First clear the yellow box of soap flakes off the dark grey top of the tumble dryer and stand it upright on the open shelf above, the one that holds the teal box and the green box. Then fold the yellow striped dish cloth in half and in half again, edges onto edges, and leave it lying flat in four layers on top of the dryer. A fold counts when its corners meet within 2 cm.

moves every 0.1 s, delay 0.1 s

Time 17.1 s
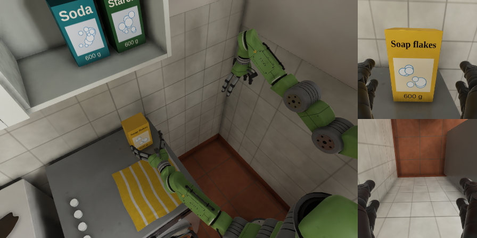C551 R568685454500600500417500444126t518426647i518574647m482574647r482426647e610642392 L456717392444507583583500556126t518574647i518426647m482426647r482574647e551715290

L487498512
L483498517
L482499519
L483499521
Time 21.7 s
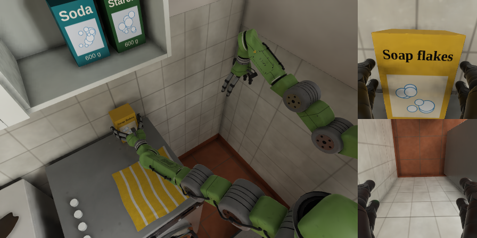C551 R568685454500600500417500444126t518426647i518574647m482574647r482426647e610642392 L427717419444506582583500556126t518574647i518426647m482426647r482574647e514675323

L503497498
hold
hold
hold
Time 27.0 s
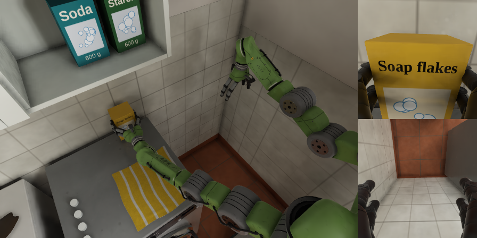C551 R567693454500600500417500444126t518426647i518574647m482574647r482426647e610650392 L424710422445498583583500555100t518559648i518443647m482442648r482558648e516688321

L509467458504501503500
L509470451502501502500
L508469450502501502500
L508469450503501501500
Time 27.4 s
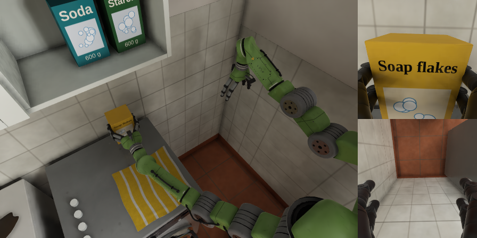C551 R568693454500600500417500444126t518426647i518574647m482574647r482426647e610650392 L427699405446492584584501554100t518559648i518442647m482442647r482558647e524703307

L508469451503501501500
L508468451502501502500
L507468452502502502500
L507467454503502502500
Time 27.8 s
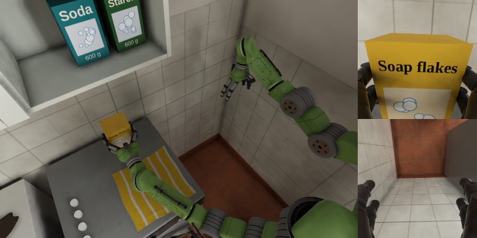C551 R568693454500600500417500444126t518426647i518574647m482574647r482426647e610650392 L429688384447490584584500554100t518559648i518442647m482442647r482558647e530709296

L506464455
L506460458503501502500
L506456461
L505453466
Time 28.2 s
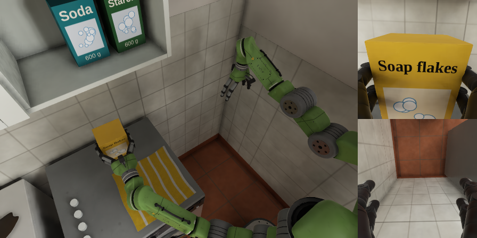C551 R568693454500600500417500444126t518426647i518574647m482574647r482426647e610650392 L431674365448488585585500552100t518559648i518442647m482442647r482558647e532710288

L505450470
L505447474499501500500
L504445477498500499500
L503443482498499499500
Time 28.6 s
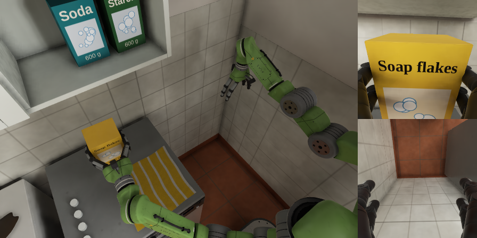C551 R568693454500600500417500444126t518426647i518574647m482574647r482426647e610650392 L433655351449488585586500552100t518559648i518442647m482442647r482558647e528705284

L503443487497499499500
L503441491497499499500
L502441493498499499500
L502441495498499499500
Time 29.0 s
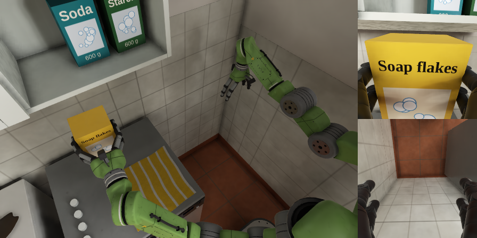C551 R568693454500600500417500444126t518426647i518574647m482574647r482426647e610650392 L433632345447493585585500553100t518559648i518442647m482442647r482558647e519692283

L503442496497499498500
L503442496497499498500
L503441496498499499500
L503441495498498499500
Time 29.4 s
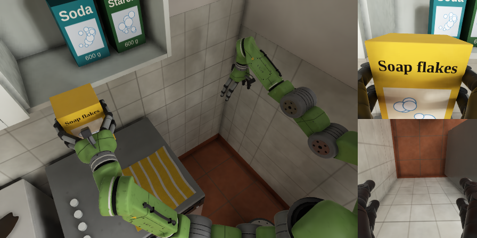C551 R568693454500600500417500444126t518426647i518574647m482574647r482426647e610650392 L433608344447499584584500553100t518559648i518442647m482442647r482558647e509673284

L503442495498498499500
L502442497497499499500
L500442500497499499500
L494450508498499499500
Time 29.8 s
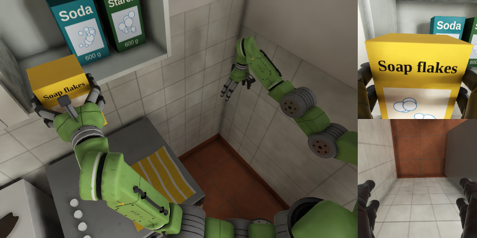C551 R568693454500600500417500444126t518426647i518574647m482574647r482426647e610650392 L432584342445504584584500555100t518559648i518442647m482442647r482558647e503649284

L488462518499499500500
L483477527500499500500
L479490531
L478498533
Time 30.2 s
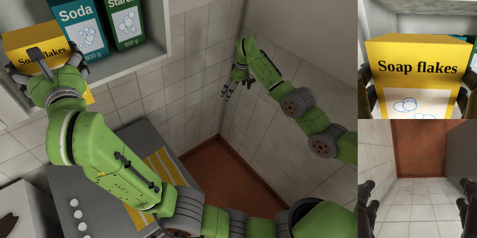C551 R568693454500600500417500444126t518426647i518574647m482574647r482426647e610650392 L427568349445507583583500555100t518559648i518442647m482442647r482558647e501629288

L478501534
L478502534
L479502533
L483501527
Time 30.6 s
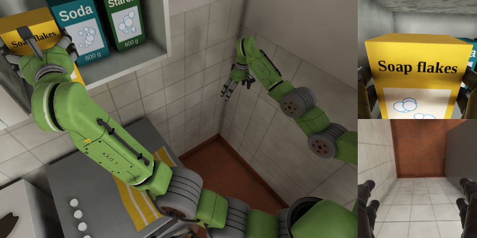C551 R567693454500600500417500444126t518426647i518574647m482574647r482426647e610650392 L416568364445507583583500555100t518559648i518442647m482442647r482558647e499622296

L488501521e509475509
L494500512500499501500t501478501i499541497
hold
hold
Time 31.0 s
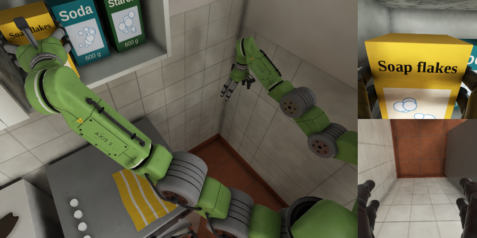C551 R568693454500600500417500444126t518426647i518574647m482574647r482426647e610650392 L410569373445507583583500555100t518559648i518442647m482442647r482558647e502612300

hold
hold
L503499500
hold
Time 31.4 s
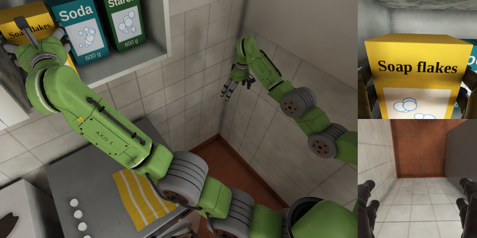C551 R568693454500600500417500444126t518426647i518574647m482574647r482426647e610650392 L410569373444507583583500556100t519559648i518442647m482442647r482558647e502612300

L505498500
hold
hold
hold
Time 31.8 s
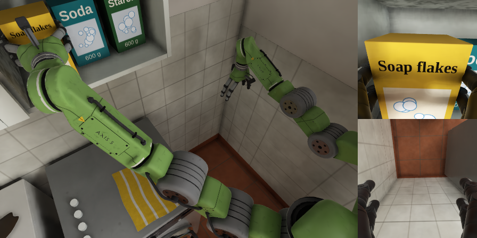C551 R568693454500600500417500444126t518426647i518574647m482574647r482426647e610650392 L410569374444507583583500556100t519559648i518442647m482442647r482558647e502613300

L504498499
L504500499
L504502499
L504503499
L504503499
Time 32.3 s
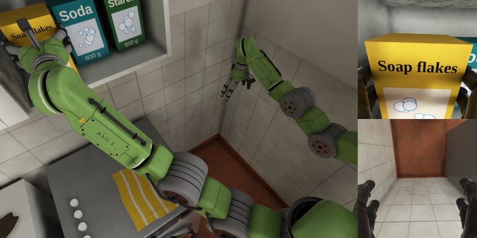C551 R568693454500600500417500444126t518426647i518574647m482574647r482426647e610650392 L410570374444507583583500556100t519559648i518442647m482442647r482558647e502614300

L503503499
L503502499
L503503499501500500500
L504503499
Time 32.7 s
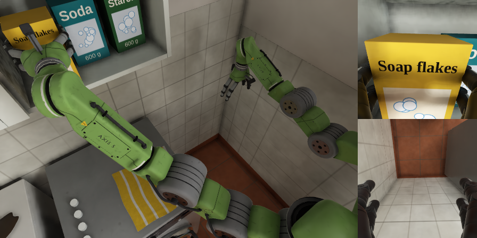C551 R568693454500600500417500444126t518426647i518574647m482574647r482426647e610650392 L410573374444507583583500556100t519559648i518442647m482442647r482558647e501617300

L504503499
L503503500
L503497499
hold
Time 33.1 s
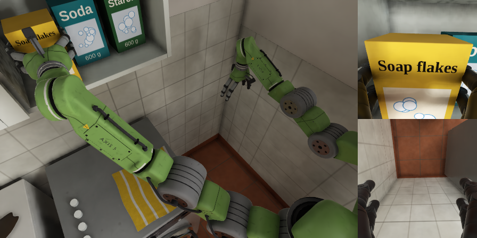C551 R568693454500600500417500444126t518426647i518574647m482574647r482426647e610650392 L410574373444506583583500556100t519559648i518442647m482442647r482558647e501619300

hold
hold
hold
hold
L503499500t500485501i500530500m500529500r500471500
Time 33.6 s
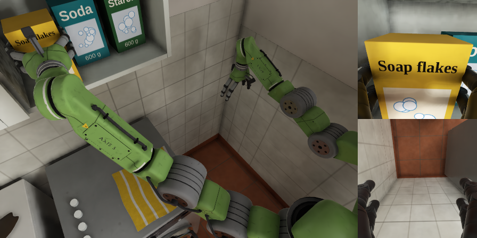C551 R568693454500600500417500444126t518426647i518574647m482574647r482426647e610650392 L410574373444507583583500556100t519559648i518442647m482442647r482558647e501618300

Lt500496501i500509501m500509501r500491501
Lt500501500i500499500m500499500r500501500
Lt500501500i500499500m500499500r500501500
Lt500501500i500499500m500499500r500501500
Lt500501501i500499501m500499501r500501501
Lt500506500i500495501m500495501r500506501
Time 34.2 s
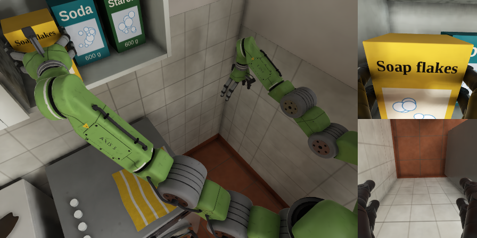C551 R568693454500600500417500444126t518426647i518574647m482574647r482426647e610650392 L410574374444507583583500556108t519562648i518438647m482438647r482561647e501618300

Lt500507499i500493500m500493500r500507500
Lt500506498i500494499m500495499r500504499
Lt500502499i500498499m500499499
L503499498t500499500i500500499r500501499
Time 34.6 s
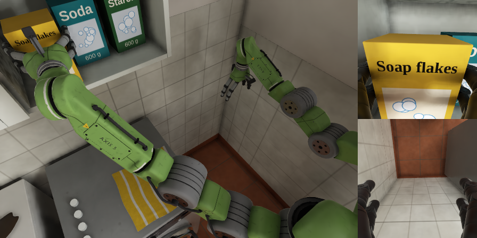C551 R568693454500600500417500444126t518426647i518574647m482574647r482426647e610650392 L410574374444506583583500556122t519569647i518431647m482432647r482567647e501618300

L507499492
L512499486
L516499480
L519499476
